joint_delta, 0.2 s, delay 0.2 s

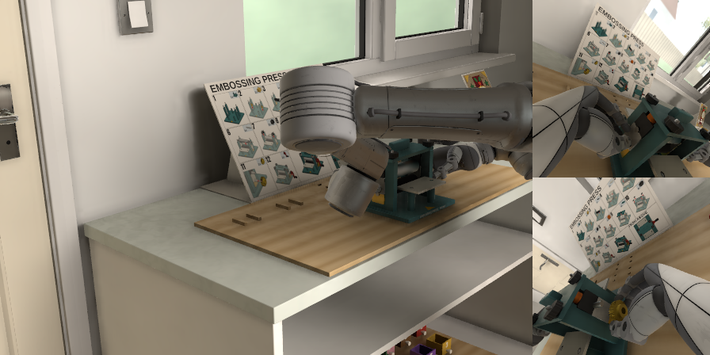R joints 30 63 -57 126 19 -16 131, 552 -88 816, -5 96 -26, 98 -1 -20, 28, tips 15 29 134, 26 75 135, 7 73 135, -11 46 61. L joints 78 74 -97 129 148 20 15, 560 106 831, -3 -93 -37, -100 3 0, 5, tips 17 -40 134, 25 -61 135, 7 -61 135, -11 -43 71. Torso joints 554. Base. Camera -282 1229 1281, 69 -67 -29, -70 -71 -3

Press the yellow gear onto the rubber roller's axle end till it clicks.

R503505497500503501499485t499506499i500498499m500496499r500500500 L507491496500507504495505t500500500i503491502m500500500r500500500 B500500500
